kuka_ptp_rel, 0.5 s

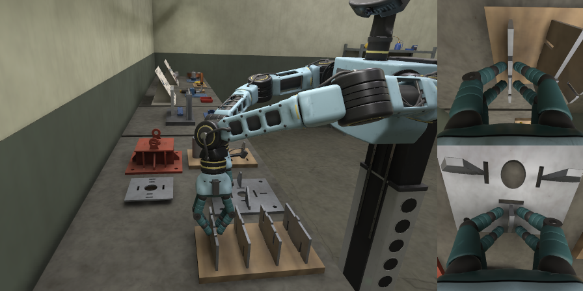R joints 80 4 -101 57 93 -78 -40, 513 1 35, -10 1 -99, -6 100 2, 20, tips 19 -18 131, 19 18 131, -19 17 131, -19 -19 130. L joints 99 29 -122 68 98 -74 36, 578 263 82, 0 21 -98, -100 0 0, 10, tips 19 13 131, 19 -13 131, -19 -13 131, -19 13 131. Torso joints 737. Base. Camera 659 820 498, -14 -93 -35, -99 14 3

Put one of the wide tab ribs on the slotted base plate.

R: PTP_REL {A1 6.71, A2 15.30, A3 3.88, A4 21.58, A5 1.20, A6 -4.15, A7 -4.40}
R: GRIP(27.6)
R: SET_thumb({thumb_x 0.0, thumb_y 1.1, thumb_z 1.1})
R: SET_index({index_x 0.0, index_y -0.9, index_z 1.0})
R: SET_middle({middle_x 0.0, middle_y -1.4, middle_z 0.8})
R: SET_ring({ring_x 0.0, ring_y 2.8, ring_z 1.0})
L: PTP_REL {A1 -0.47, A2 -0.17, A3 0.00, A4 -0.45, A5 -0.12, A6 0.27, A7 -0.13}
L: GRIP(0.0)
L: SET_thumb({thumb_x 0.0, thumb_y -6.3, thumb_z -2.3})
L: SET_index({index_x 0.0, index_y 7.9, index_z -2.5})
L: SET_middle({middle_x 0.0, middle_y 7.8, middle_z -2.5})
L: SET_ring({ring_x 0.0, ring_y -7.6, ring_z -2.8})
SET_torso({t1 1.9})
